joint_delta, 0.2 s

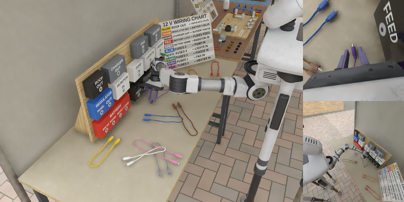R joints -31 96 105 86 97 93 41, 811 -10 26, 3 39 -92, 100 -8 -1, 28. Torso joints 656. Base. Camera 145 1166 1051, 39 -69 -61, -88 -46 -4

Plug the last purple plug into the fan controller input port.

R501496504498504496500500
